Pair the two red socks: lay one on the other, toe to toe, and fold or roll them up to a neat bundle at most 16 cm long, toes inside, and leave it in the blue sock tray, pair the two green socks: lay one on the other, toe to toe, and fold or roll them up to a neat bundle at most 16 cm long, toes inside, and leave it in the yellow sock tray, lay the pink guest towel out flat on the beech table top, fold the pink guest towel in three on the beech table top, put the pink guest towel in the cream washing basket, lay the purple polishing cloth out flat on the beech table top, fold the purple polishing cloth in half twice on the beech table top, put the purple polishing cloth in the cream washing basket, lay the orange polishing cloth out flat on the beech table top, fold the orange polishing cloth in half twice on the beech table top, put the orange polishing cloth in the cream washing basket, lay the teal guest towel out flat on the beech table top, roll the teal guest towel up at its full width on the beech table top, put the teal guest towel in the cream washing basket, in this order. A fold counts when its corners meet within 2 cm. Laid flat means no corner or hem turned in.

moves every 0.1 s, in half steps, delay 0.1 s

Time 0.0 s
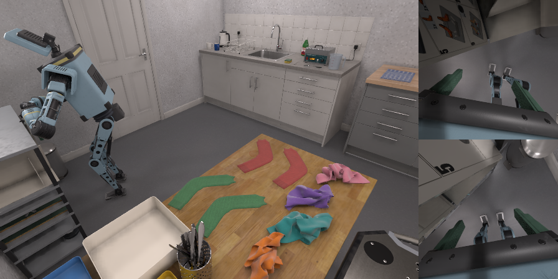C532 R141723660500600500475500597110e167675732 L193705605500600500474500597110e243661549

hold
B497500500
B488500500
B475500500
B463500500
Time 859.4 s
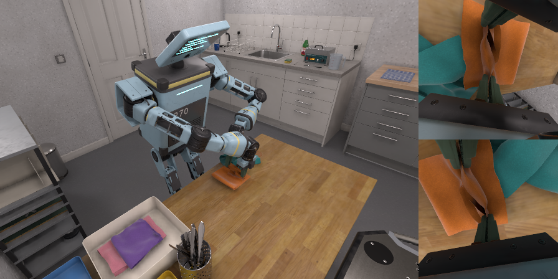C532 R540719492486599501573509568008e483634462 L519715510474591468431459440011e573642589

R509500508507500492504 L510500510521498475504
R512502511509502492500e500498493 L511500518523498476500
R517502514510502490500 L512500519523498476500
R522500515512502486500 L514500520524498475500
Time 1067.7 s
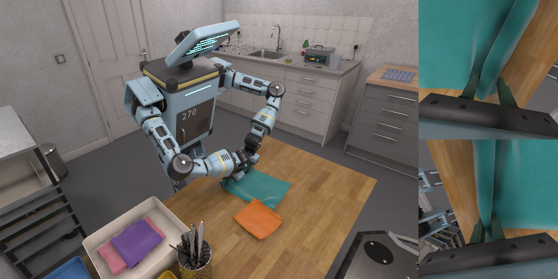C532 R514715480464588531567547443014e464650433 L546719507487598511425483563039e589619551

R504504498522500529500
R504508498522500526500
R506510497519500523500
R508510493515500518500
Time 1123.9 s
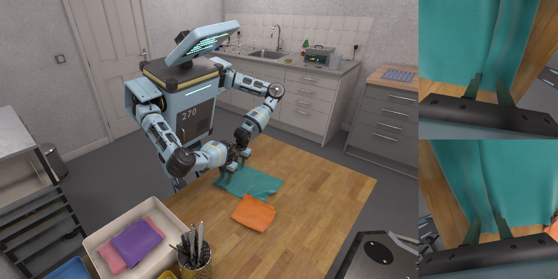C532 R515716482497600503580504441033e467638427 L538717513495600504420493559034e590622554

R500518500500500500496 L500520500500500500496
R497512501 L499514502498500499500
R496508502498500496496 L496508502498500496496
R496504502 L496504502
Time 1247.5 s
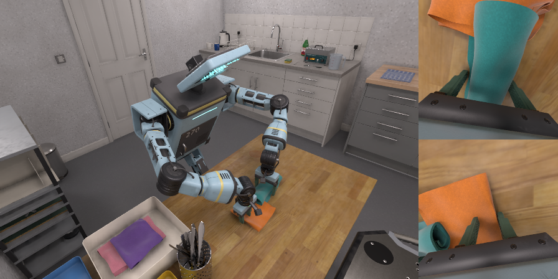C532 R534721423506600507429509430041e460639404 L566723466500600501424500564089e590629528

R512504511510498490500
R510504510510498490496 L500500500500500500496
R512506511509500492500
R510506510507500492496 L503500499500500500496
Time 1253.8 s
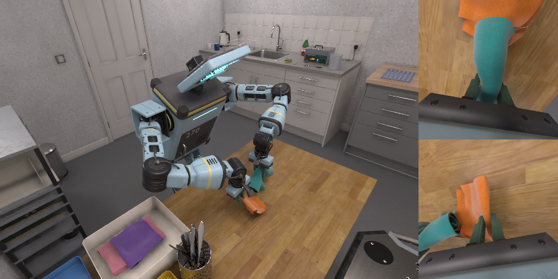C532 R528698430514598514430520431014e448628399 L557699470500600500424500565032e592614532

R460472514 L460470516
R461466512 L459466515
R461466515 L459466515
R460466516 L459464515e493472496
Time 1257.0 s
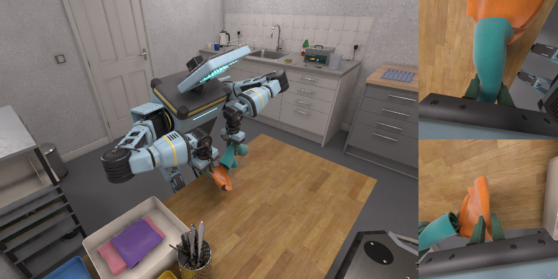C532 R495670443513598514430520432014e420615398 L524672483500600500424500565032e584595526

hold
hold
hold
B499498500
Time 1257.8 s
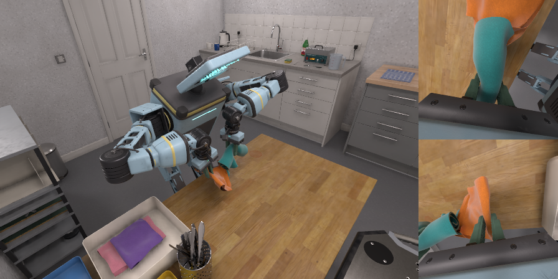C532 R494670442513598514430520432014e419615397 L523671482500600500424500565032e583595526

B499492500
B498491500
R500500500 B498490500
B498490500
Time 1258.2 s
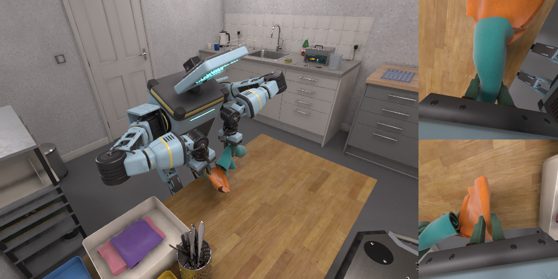C532 R491670440513598514430520432014e416615395 L520672480500600500424500565032e580595524

B498490500
B498490500
B498490500
B498490500
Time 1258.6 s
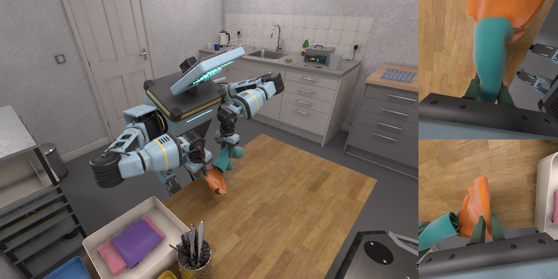C532 R488670438513598514430520432014e412615392 L517672478500600500424500565032e576595521

B498491500
B499492500
B499493500
B499494500
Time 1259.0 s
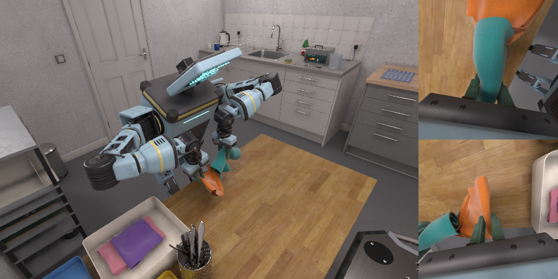C532 R484670435513598514430520432014e409615390 L513672476500600500424500565032e573595519

B499496500
B499497500
hold
hold
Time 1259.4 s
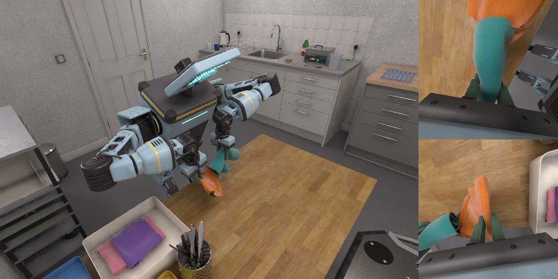C532 R482670434513598514430520432014e407615389 L512672474500600500424500565032e571595518

B500499500
B500497500
B499495500
B499494500
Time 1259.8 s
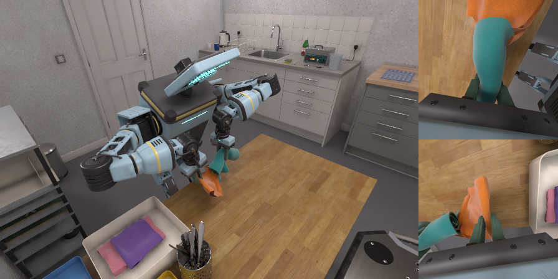C532 R482670434513598514430520432014e407615389 L511672474500600500424500565032e571595517

B499493500
B498493500
B498492500
B498491500
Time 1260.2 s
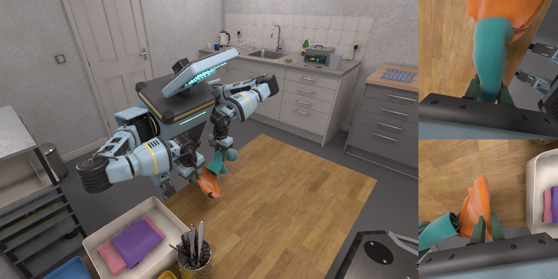C532 R480670432513598514430520432014e405615387 L509672473500600500424500565032e568595516

B498490500
B498489500
B498489500
B498490500
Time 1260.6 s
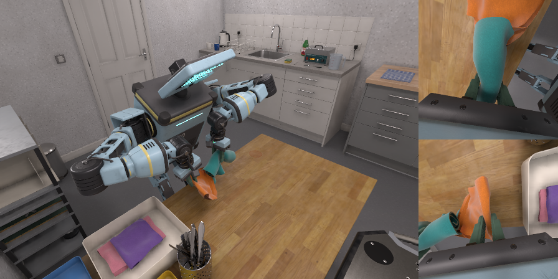C532 R476670430513598514430520432014e401615385 L505672470500600500424500565032e565595513

B498491500
B499491500
B499491500
B498492500
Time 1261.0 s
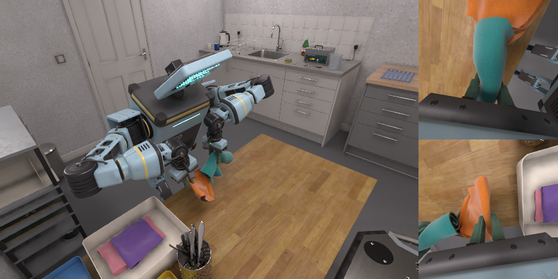C532 R473670428513598514430520432014e397615382 L502672468500600500424500565032e561595511

B498493500
B499495500
B500496500
B500497500
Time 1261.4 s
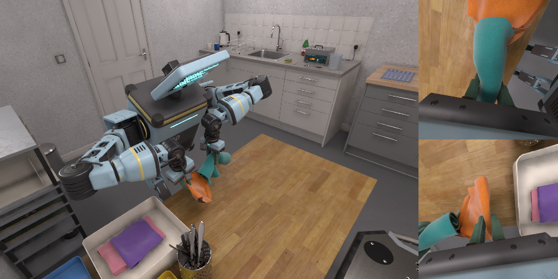C532 R470670426513598514430520432014e395615381 L499672466500600500424500565032e559595509

hold
hold
B499499500
B499497500
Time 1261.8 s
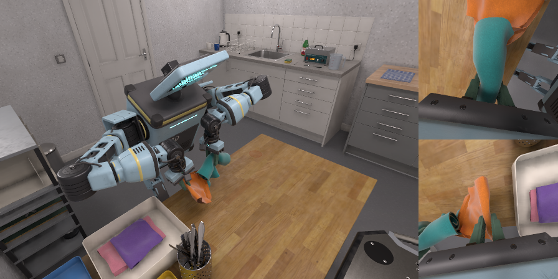C532 R469670425513598514430520432014e394615380 L498672465500600500424500565032e558595509

B499495500
B499494500
B499493501
B499492501
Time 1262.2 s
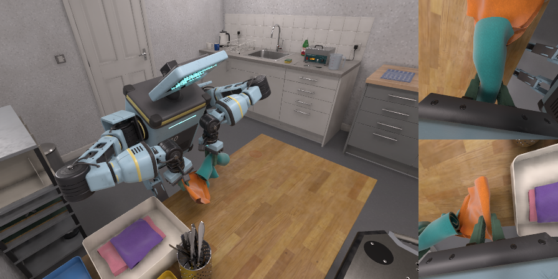C532 R468670425513598514430520432014e393615379 L497672465500600500424500565032e556595508

B498491500
B498490499
B498490500
B498490500
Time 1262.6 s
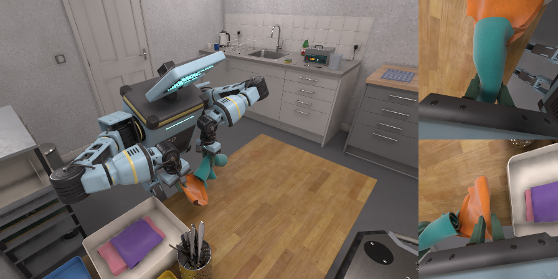C532 R465670422513598514430520431014e390615377 L494672462500600500424500565032e553595506

B498490500
B498490500
B498490500
B498491500
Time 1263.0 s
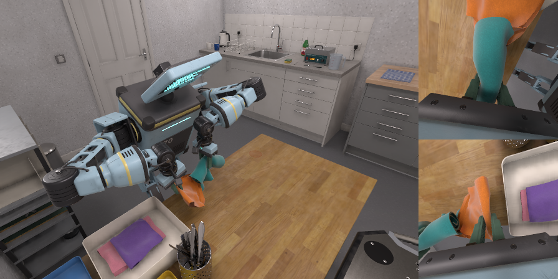C532 R461670420513598514430520431014e386615374 L490672460500600500424500565032e550595503

B498491500
B499492500
B499493500
B499495500
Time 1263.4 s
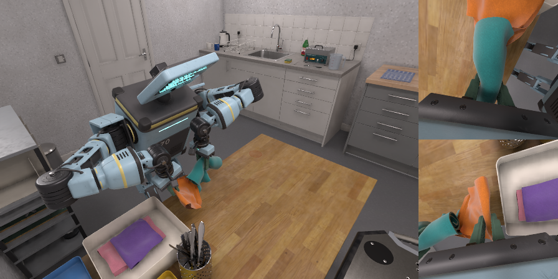C532 R458670418513598514430520431014e383615372 L487672458500600500424500565032e546595501

B499496500
hold
hold
B500499500
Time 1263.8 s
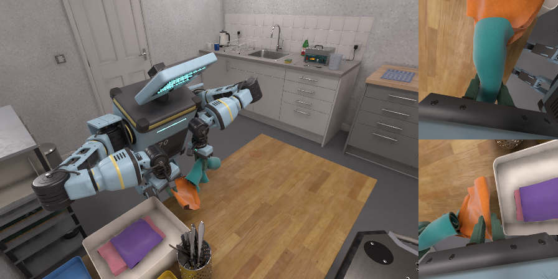C532 R456670417513598514430520431014e381615371 L485672457500600500424500565032e545595500

B500498500
B499497500
B499495500
B499494500
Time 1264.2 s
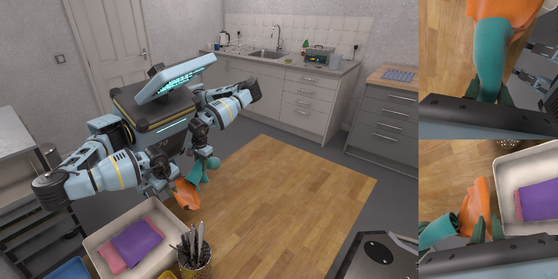C532 R456670416513598514430520431014e381615371 L485672456500600500424500565032e544595500

B499493500
B498492500
B498491500
B498490500
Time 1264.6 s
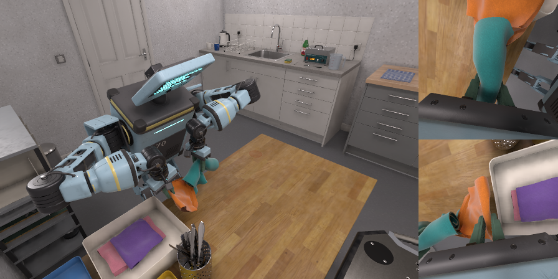C532 R454670415513598514430520431014e378615369 L483672455500600500424500565032e542595498

B498490500
B498490500
B498490500
B498490500
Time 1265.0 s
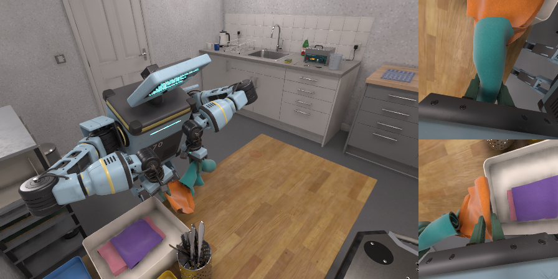C532 R450670412513598514430520431014e375615367 L479672452500600500424500565032e538595496

B498490500
B498491500
B499492501
B499493501
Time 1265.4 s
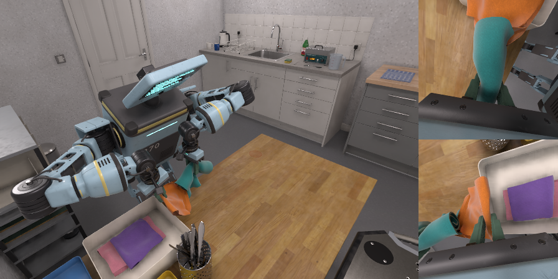C532 R446670410513598514430520431014e371615364 L475672450500600500424500565032e535595493

B499493500
B499495499
B499496500
hold
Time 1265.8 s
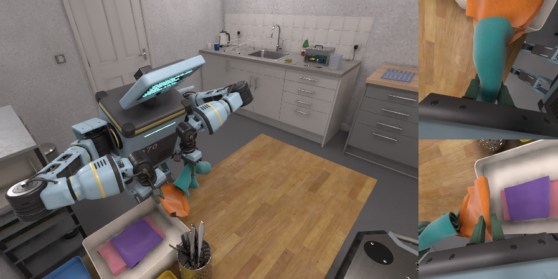C532 R444670408513598515430520431014e369615363 L473672448500600500424500565032e532595492

hold
B500499500
B500498500
B499496500
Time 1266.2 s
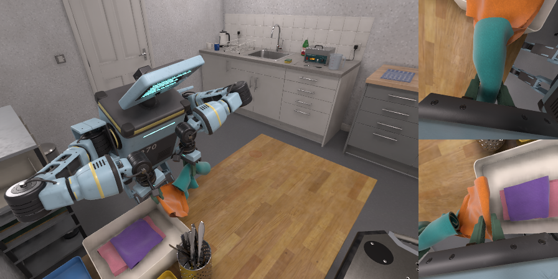C532 R444670408513598514430520431014e368615362 L473672448500600500424500565032e532595491

B499495500
B499493500
B499492500
B498492500
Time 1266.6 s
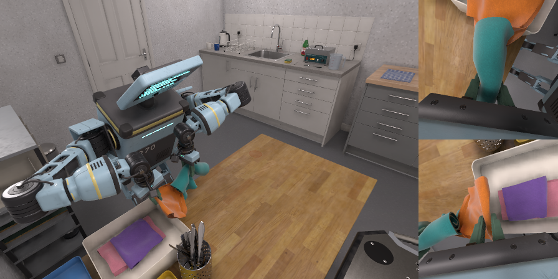C532 R442670407513598514430520431014e367615361 L471672447500600500424500565032e530595490

B498491500
B498490500
B498490500
B498490500
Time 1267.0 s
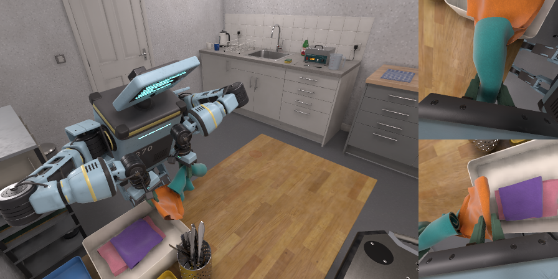C532 R438670404513598514430520431014e363615359 L467672445500600500424500565032e527595488

B498490500
B498490500
B498490500
B498491500
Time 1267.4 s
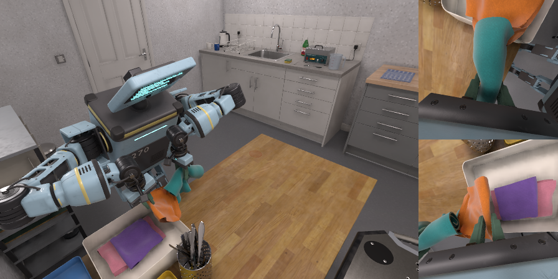C532 R435670402513598514430520431014e360615356 L464672442500600500424500565032e523595485

B499492500
B499494500
B499495500
B499496500
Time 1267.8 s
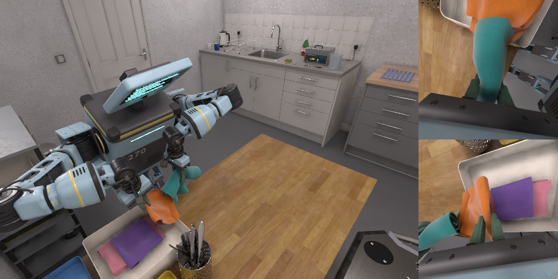C532 R432670400513598515430520431014e357615354 L461672440500600500424500565032e520595483

B499497500
hold
hold
B500499500
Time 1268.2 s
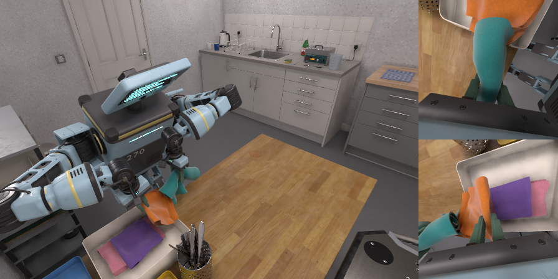C532 R431670399513598515430520431014e356615354 L460672439500600500424500565032e519595483

B500497500
B499495500
B499493500
B499492500
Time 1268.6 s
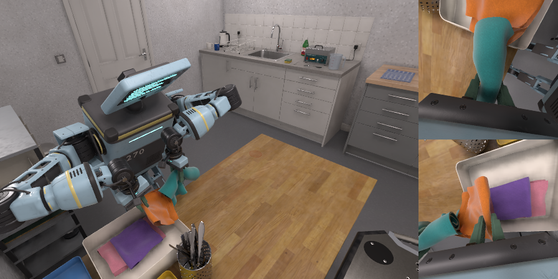C532 R430670399513598514430520431014e355615353 L459672439500600500424500565032e518595482

B499492500
B498492500
B498491500
B498490500
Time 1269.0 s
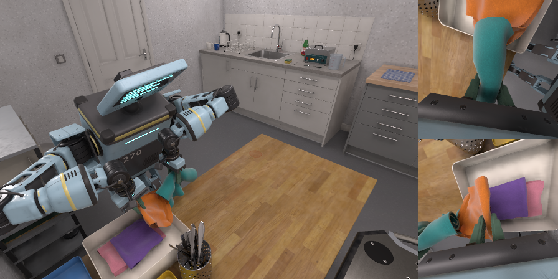C532 R427670396513598515430520431014e352615351 L456672437500600500424500565032e515595480

B498489500
B498489500
B498490500
B498491500
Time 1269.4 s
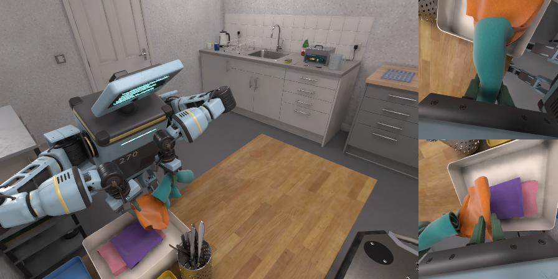C532 R424670394513598514430520431014e348615348 L453672434500600500424500565032e512595478

B498491500
B498492500
B499493500
B499494500
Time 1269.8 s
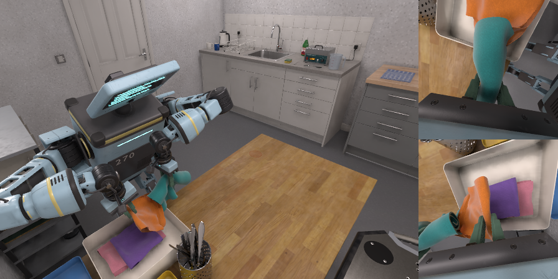C532 R420670392513598514430520431014e345615346 L449672432500600500424500565032e508595475

B499495500
B499497500
B500498500
hold
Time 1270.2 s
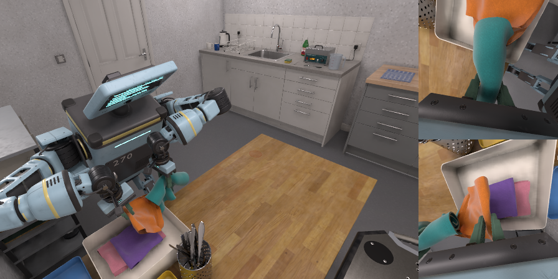C532 R418670390513598515430520431014e343615345 L447672431500600500424500565032e506595474

B500499500
B499497500
B499495500
B499494500
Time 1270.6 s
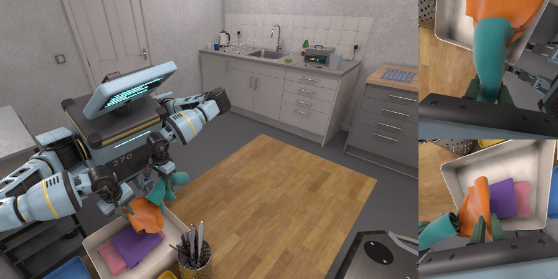C532 R418670390513598514430520431014e343615345 L447672430500600500424500565032e506595474

B499492500
B498491500
B498491500
B498490500
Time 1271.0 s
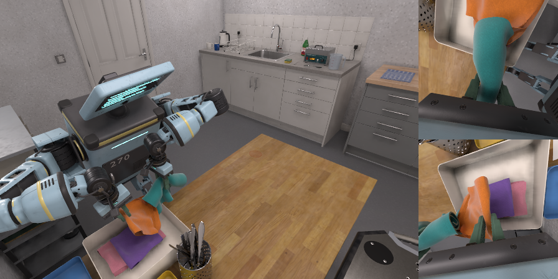C532 R415670388513598514430520431014e340615343 L444672428500600500424500565032e503595472

B498490500
B498490500
B498491500
B498491500
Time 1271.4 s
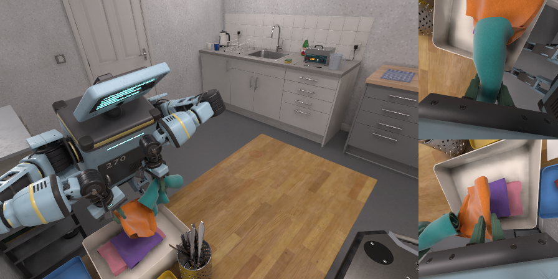C532 R411670386513598514430520431014e336615340 L440672426500600500424500565032e500595469

B499492500
B499493500
B499495500
B499497500
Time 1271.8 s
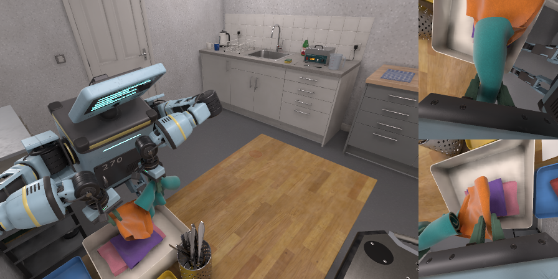C532 R408670384513598515430520431014e333615338 L437672424500600500424500565032e497595467

hold
hold
hold
hold
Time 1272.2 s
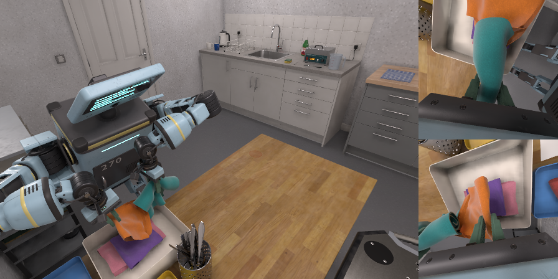C532 R408670384513598514430520431014e333615338 L437672424500600500424500565032e496595467

hold
hold
hold
hold
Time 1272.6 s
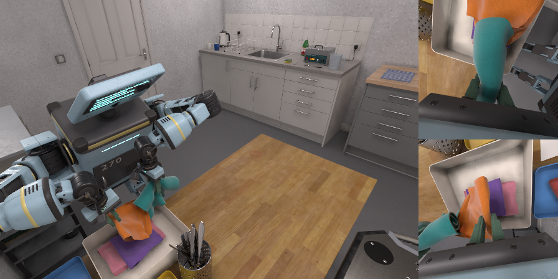C532 R408670383513598514430520431014e333615338 L437672424500600500424500565032e496595467

hold
hold
hold
hold
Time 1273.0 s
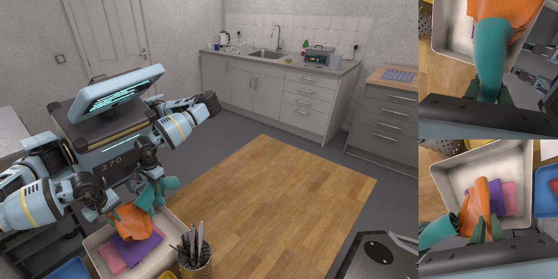C532 R408670383513598514430520431014e333615338 L437672424500600500424500565032e496595467

hold
hold
hold
hold
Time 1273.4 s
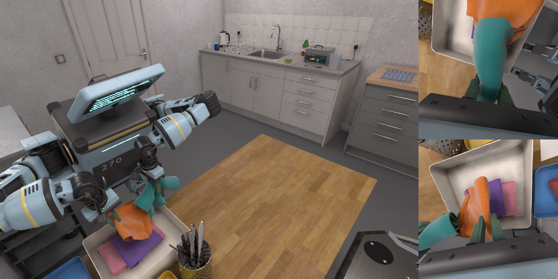C532 R408670383513598514430520431014e333615338 L437672424500600500424500565032e496595467

R498500492 L497500489
R495502481499498497500 L495500476500498500500
R494502471 L492500470
R494502466 L492500465
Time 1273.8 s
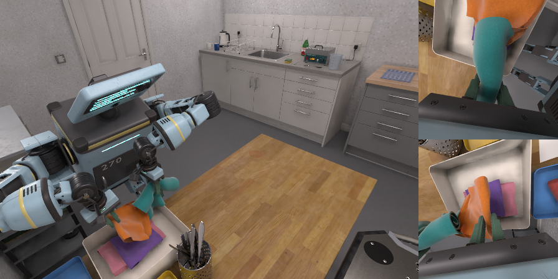C532 R407670382514598514431520431014e331616338 L436672421500600500423500564032e495595465

R495502465499500502500 L492502463
R496504463 L491504460
R496506463497500501500 L489504459
R495506460496500502500 L487504458
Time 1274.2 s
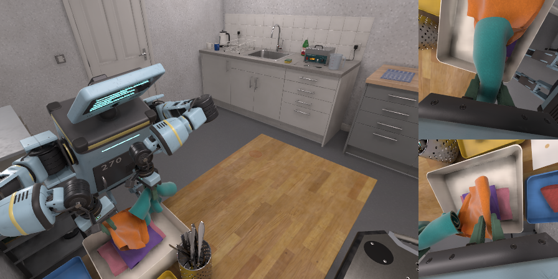C532 R406671374514598514431520431014e326617339 L434672414500600501423500564032e492597460

R495506460 L488506456
R496506463496502502500 L490508457e477506473
R494510462496502502500 L488510456
R494514462496500502500 L487514455
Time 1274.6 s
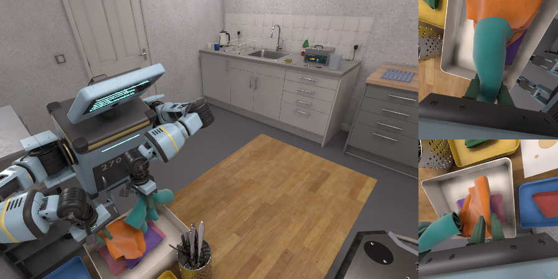C532 R405672367512598513430518430014e324618339 L432673405500600501423500564032e487599454

R495520465496500502500 L487522458
R496524470495500504500 L490526462
R497524477495500504500 L492528470
R498526483495500504500 L493530475
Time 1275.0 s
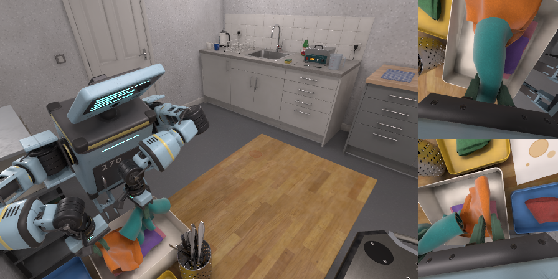C532 R404676358510599509430514430014e323620339 L429678395500600501423500564032e482603447

R500528488e505502499 L494530483
R501530491498500503500 L495532485e488512489
R500526496496500502500 L496530491
R501522498497500501506 L498524496
